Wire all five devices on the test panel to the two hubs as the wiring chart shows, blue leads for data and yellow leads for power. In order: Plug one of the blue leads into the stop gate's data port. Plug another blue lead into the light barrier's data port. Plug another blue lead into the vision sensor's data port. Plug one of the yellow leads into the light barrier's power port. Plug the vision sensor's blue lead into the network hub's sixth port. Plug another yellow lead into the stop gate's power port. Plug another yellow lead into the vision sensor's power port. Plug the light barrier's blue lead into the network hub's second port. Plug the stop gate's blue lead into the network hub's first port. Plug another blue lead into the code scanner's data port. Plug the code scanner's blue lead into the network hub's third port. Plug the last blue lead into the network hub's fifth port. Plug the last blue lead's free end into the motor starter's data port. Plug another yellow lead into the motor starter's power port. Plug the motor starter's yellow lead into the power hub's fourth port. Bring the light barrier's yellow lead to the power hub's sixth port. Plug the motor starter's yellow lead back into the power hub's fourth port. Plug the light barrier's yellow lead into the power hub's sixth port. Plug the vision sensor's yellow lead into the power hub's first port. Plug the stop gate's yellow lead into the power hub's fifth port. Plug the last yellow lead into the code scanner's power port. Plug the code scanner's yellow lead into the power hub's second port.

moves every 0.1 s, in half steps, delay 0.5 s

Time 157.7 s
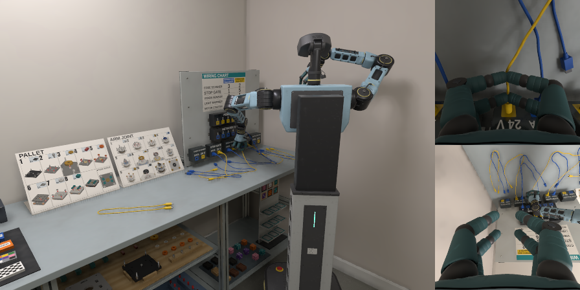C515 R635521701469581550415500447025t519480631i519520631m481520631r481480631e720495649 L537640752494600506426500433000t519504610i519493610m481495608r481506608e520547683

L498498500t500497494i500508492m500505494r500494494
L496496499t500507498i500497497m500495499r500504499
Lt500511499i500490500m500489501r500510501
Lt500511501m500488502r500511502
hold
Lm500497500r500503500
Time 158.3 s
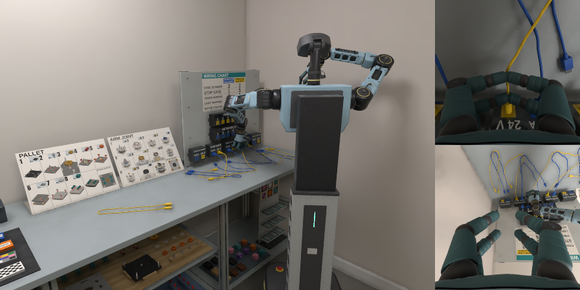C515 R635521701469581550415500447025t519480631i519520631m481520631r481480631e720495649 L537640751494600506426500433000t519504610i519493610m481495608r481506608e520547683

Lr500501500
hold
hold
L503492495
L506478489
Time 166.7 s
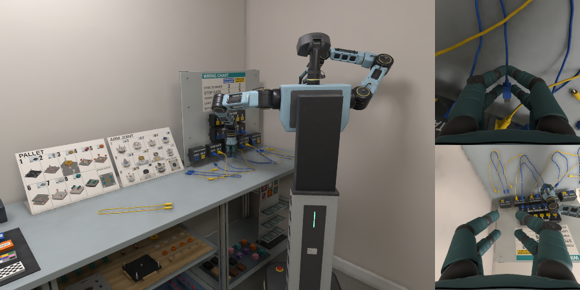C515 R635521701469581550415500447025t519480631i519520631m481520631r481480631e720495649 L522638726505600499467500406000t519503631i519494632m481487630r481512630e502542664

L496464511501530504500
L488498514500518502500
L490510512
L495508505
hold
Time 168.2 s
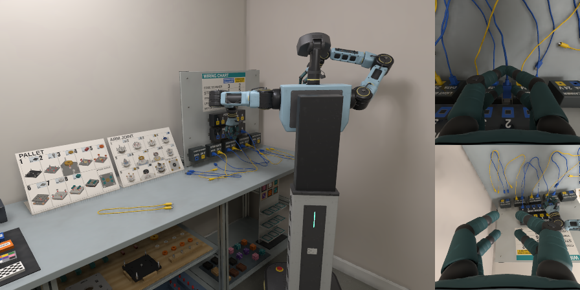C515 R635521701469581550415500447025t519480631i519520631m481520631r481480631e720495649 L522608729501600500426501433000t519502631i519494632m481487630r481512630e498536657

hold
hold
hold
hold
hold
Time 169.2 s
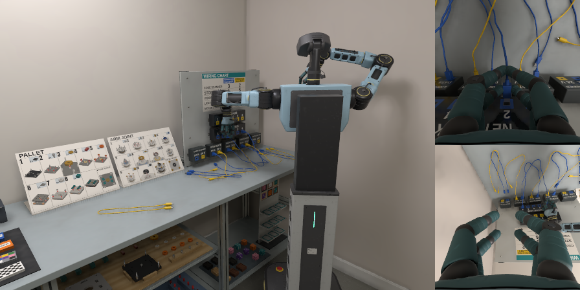C515 R635521701469581550415500447025t519480631i519520631m481520631r481480631e720495649 L517607735506600493426500433000t519502631i519494632m481487630r481512630e501536663

L495498507502502502500
L495498507505502505500
L495500507507500507500
L495500505509500509500
L493500505511500508500
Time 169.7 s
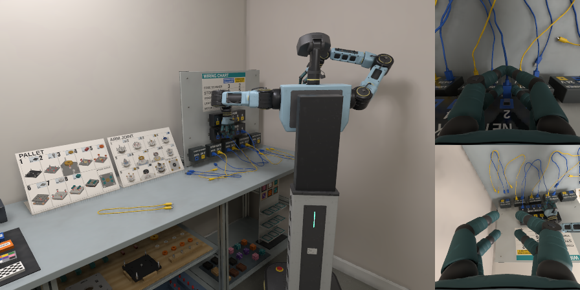C515 R635521701469581550415500447025t519480631i519520631m481520631r481480631e720495649 L517607735506600493426500433000t519502631i519494632m481487630r481512630e501536663

L493500507509500509500
L491498509
L491498509
L488496512
L488498512
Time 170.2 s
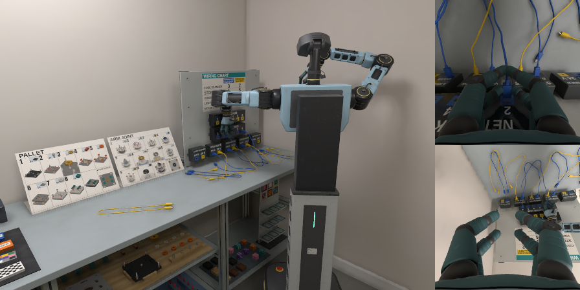C515 R635521701469581550415500447025t519480631i519520631m481520631r481480631e720495649 L515608736503600496426499433000t519502631i519494632m481487630r481512630e501536663

L488498512
hold
hold
hold
hold
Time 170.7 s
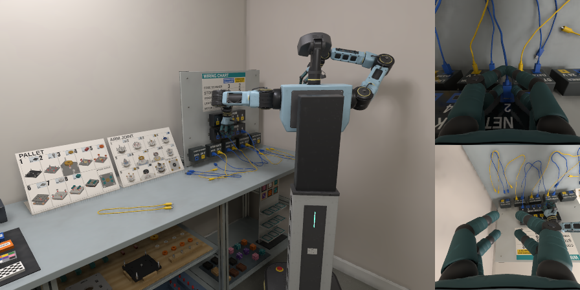C515 R635521701469581550415500447025t519480631i519520631m481520631r481480631e720495649 L514607737499600500425499433000t519502631i519494632m481487630r481512630e501536663

hold
L498502500500500500500
hold
hold
hold
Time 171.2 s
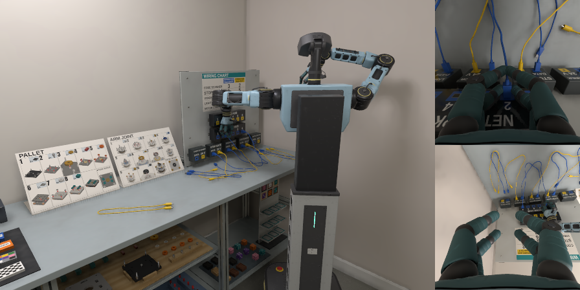C515 R635521701469581550415500447025t519480631i519520631m481520631r481480631e720495649 L514607738499600499425499433000t519502631i519494632m481487630r481512630e501536664

hold
L500500498500500500500
hold
hold
hold
hold
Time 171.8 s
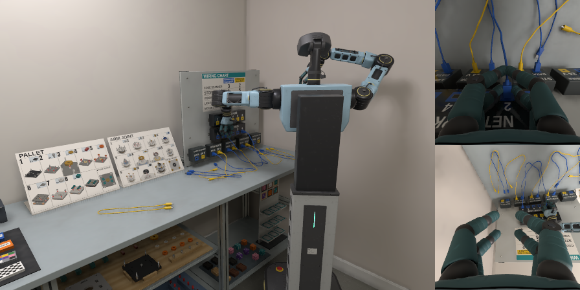C515 R635521701469581550415500447025t519480631i519520631m481520631r481480631e720495649 L514608738500600499426499433000t519502631i519494632m481487630r481512630e501536664

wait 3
Lt500474482i500540467
L496498503502500502500t500483488i500530478m500529483r500472483
L491496507504500501500t500502497i500507493m500510495r500491495
Lt500516500i500488498m500495500r500506500
Lt500516501i500485500m500493501r500508501
Li500483501m500493501r500508501
Li500492501r500505501
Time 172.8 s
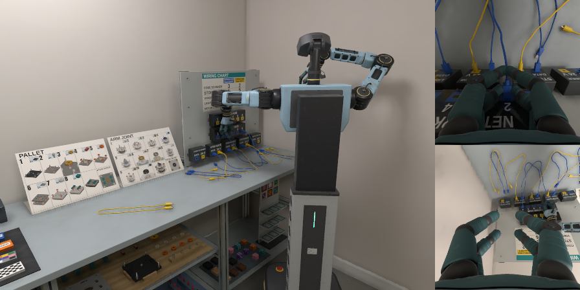C515 R635521701469581550415500447025t519480631i519520631m481520631r481480631e720495649 L514608738500600499426499433000t519503631i519494632m481487630r481512630e501536664

Li500498500m500498500r500502500
hold
Lm500501500
L501494496r500499500
L507478491
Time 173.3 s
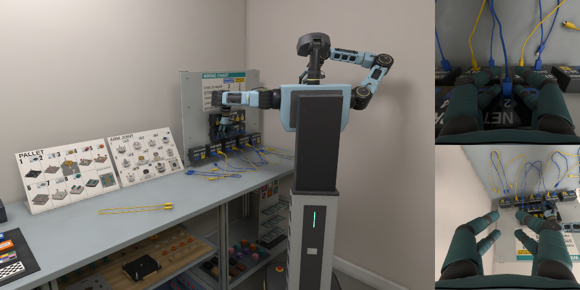C515 R634521702469581550415500447025t519480631i519520631m481520631r481480631e720495649 L513608739499600500426500433024t519520631i519480631m481480631r481520631e501536664

L511458482
L512440464500506500500
L507436444500512500500
L484476424498522498500
L459528409496532499500
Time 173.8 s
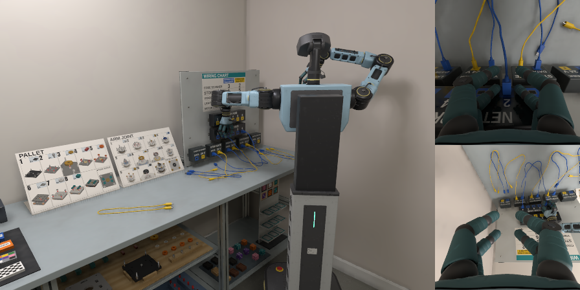C515 R635521701469581550415500447025t519480631i519520631m481520631r481480631e720495649 L513607739499600501426500433025t519520631i519479631m481480631r481521631e501536663

L438574403495538497500
L430596404495542497500
L428600406495542497500
L433600411496542499500
L443598424498536498500
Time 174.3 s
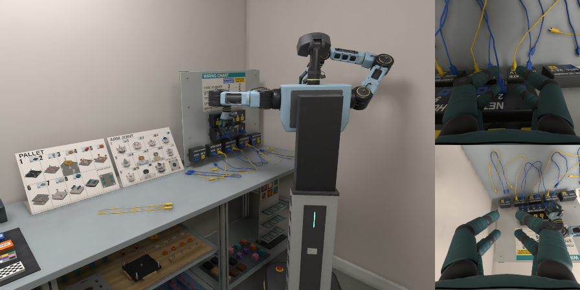C515 R635521701469581550415500447025t519480631i519520631m481520631r481480631e720495649 L511600728500600501419500442025t519520631i519479631m481480631r481520631e495535652

L456596442498530500500
L474590466498522500500
L490584487
L501570504500508500500
L506556509
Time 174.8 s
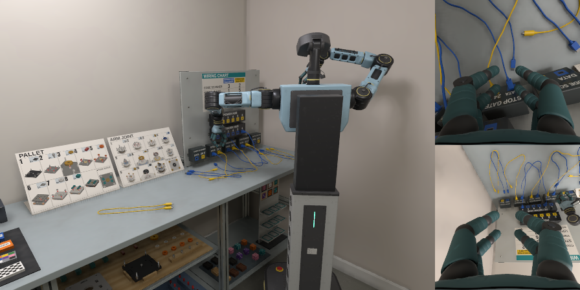C515 R634521701469581550415500447025t519480631i519520631m481520631r481480631e720495649 L498619711501600498406501466025t519520631i519479631m481480631r481520631e492537639

L507534507
L504516501
hold
hold
hold
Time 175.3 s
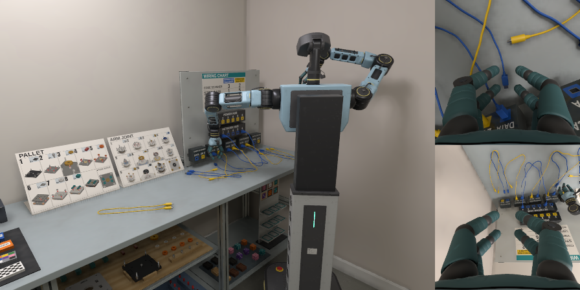C515 R635521701469581550415500447025t519480631i519520631m481520631r481480631e720495649 L494637706502600496402501478025t519520631i519479631m481480631r481520631e493538642

hold
L503514504498498502500
L506530509
L504542510
L503544508
L500536502e511510531
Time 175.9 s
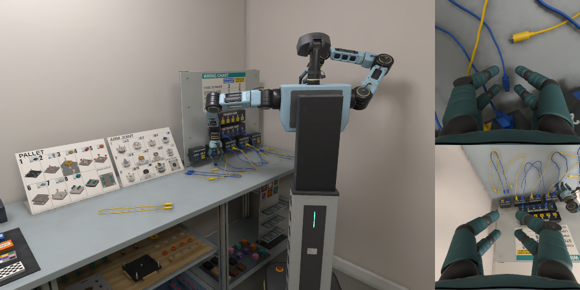C515 R635521701469581550415500447025t519480631i519520631m481520631r481480631e720495649 L495640707502600497402501479025t519520631i519479631m481480631r481520631e494539645

L502526500500500500500
hold
L502504498
hold
hold
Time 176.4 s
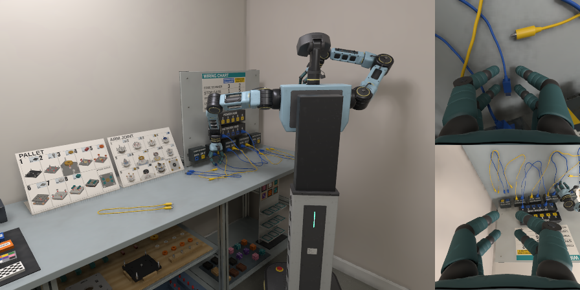C515 R635521701469581550415500447025t519480631i519520631m481520631r481480631e720495649 L495646709501600496403500478025t519520631i519479631m481480631r481520631e495542650

Lt500495500i500505500m500505500r500495500
hold
Lt500495500m500505500r500495500
Lt500495500i500505500m500505500r500495500
Lt500495500i500505500m500505500r500495500
Lt500495500m500501500r500499500
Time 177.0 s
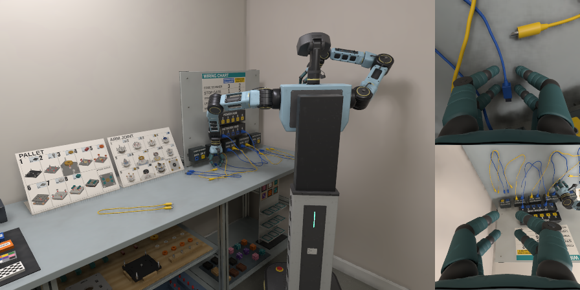C515 R635521701469581550415500447025t519480631i519520631m481520631r481480631e720495649 L495650709501600496403500478025t519520631i519479631m481480631r481520631e496543653

Lt500495500i500505500r500500499
Lt500495500i500505500
Lt500495500i500505500
Lt500495500i500505500
Lt500495500i500505500
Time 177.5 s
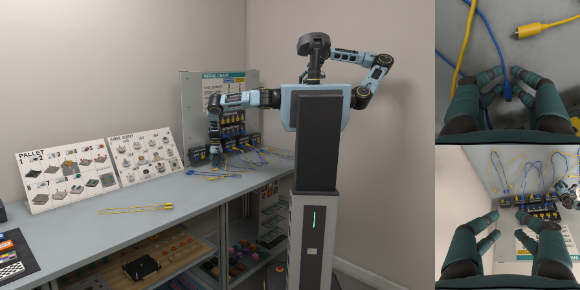C515 R635521701469581550415500447025t519480631i519520631m481520631r481480631e720495649 L495650709501600496402500478010t519512631i519486631m481485632r481514632e496542653

Lt500494499i500506499
Lt500495499i500507499
Li500508499
Lt500492496i500512494m500510496r500491497
Lt500481489i500527483m500526487r500476488
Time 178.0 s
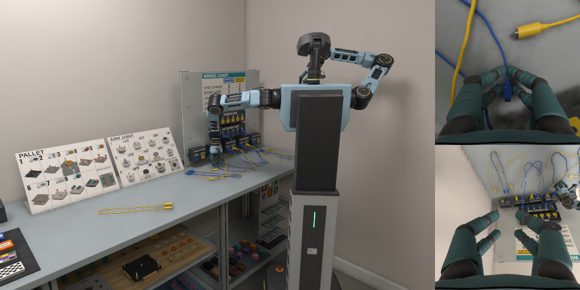C515 R635521701469581550415500447025t519480631i519520631m481520631r481480631e720495649 L495650709501600496402500478000t519506631i519491631m481484632r481515631e496542653

Lt500472481i500539470m500538476r500464477
Lt500471480i500541467m500539473r500462474
hold
hold
L504480499
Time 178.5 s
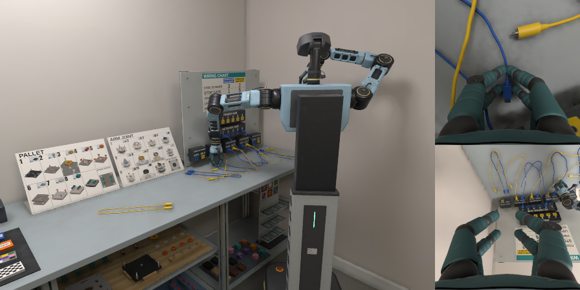C515 R635521701469581550415500447025t519480631i519520631m481520631r481480631e720495649 L495649709501600496403500478000t519504632i519492633m481485631r481514631e496542653

L506458501500498500500
L508430501500496500500
L512408502500492500500
L523390506502484500500
L536378512502474502500
L554376522502462502500
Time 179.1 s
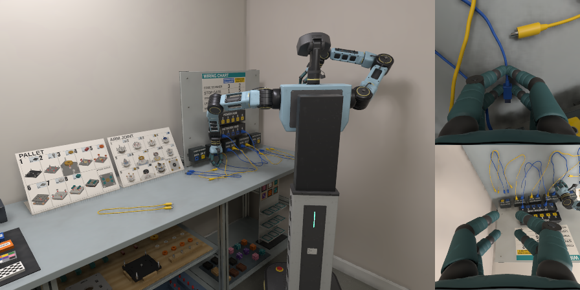C515 R635521701469581550415500447025t519480631i519520631m481520631r481480631e720495649 L495649709501600495402500478000t519503631i519493632m481487631r481513630e496542653

L567382528502454502500
L571392529502452502500
L569404529502454502500
L559422529502458502500
L547442529502464502500
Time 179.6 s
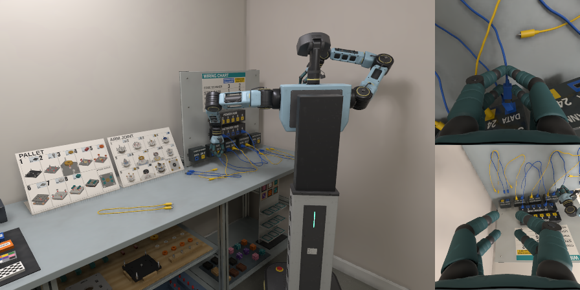C515 R635521701469581550415500447025t519480631i519520631m481520631r481480631e720495649 L498631710501600497405500470000t519502631i519493632m481488631r481513630e493538643

L526474526502474502500
L507502521
L498512514
L499510506500498500500
hold
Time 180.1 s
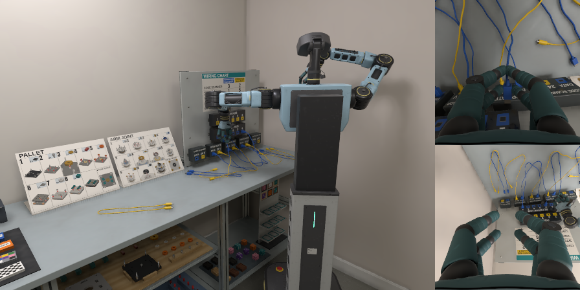C515 R635521701469581550415500447025t519480631i519520631m481520631r481480631e720495649 L511609716500600499419499441000t519502631i519493632m481488631r481513630e493536643

hold
hold
hold
hold
hold
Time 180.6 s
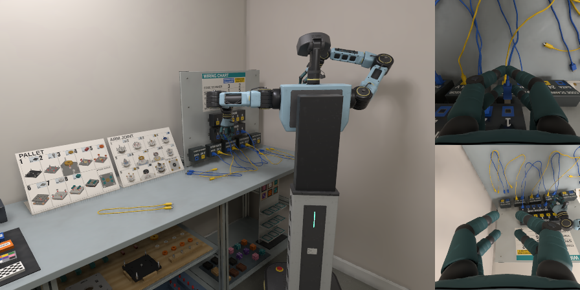C515 R634521701469581550415500447025t519480631i519520631m481520631r481480631e720495649 L513608721499600500427499432000t519502631i519493632m481488630r481513630e494536648

hold
L494496503495500495500
L487496508493502491500
L478494518490502487500
L475494522490502487500
L479496522
L484496517495500497500
